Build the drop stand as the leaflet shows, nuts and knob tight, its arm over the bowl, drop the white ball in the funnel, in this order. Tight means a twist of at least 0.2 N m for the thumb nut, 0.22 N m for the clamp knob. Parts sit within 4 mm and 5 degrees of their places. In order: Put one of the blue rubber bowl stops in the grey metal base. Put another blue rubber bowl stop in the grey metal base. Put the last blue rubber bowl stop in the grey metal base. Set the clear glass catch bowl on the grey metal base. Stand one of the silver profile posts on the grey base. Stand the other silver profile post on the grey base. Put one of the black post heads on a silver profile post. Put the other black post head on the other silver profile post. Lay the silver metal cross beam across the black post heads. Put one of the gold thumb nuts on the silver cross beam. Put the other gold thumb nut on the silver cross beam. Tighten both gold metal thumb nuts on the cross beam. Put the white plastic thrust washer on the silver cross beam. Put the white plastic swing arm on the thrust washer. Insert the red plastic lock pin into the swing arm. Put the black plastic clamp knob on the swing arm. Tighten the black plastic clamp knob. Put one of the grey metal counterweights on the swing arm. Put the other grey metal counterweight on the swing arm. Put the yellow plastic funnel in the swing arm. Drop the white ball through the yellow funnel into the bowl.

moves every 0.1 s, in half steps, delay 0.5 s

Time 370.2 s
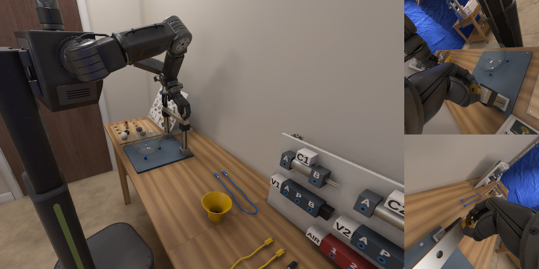C526 R478590490500600500574500433017t513524604i520555605m504553605r491536547l482535543e474497451 L447590538500600500495500600018t512477604i521446605m505446605r492464547l482465543e383522539

R497498495502368500500t499493500i499504500m501506500r500499505l500498504e586542380 L501496494499366496500t500504500i499495500m501494499r500502505l500502504e471404500
R499498496502394500500t500497500r500499504l500499502e574550387 L501496494497394495500m501497500r500501504l501503504
R501498496502426500500l501498503e552544411 L502494492497426495500m501500500l501501504
R501498496502450500500t500501500r500500502l501499503 L499496496498452498500r500499503l501500503e546424469
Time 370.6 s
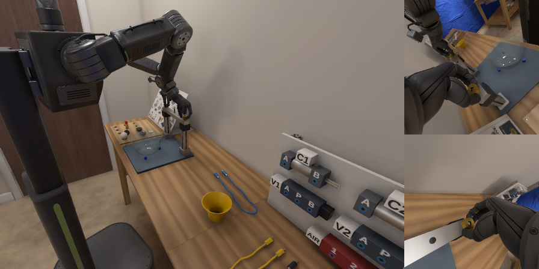C526 R479590490500600500596500472022t513522604i521558605m504555605r491536547l482535543e476493447 L447590539499600501452498588023t512479604i521444605m505443606r492464547l482465543e371519545

R500500500502462500500r500500502e523528450 L496498501500462500500m500501500e536448475
R498500500502466500500t500501500e520526455 L496498501500466500500r500500502
R498500500502466500500r500500502l500500501e518528457 L497498495500466500500l500500501e493508505
R498498498502466500500e515524458 L499498494500466500500r500500501
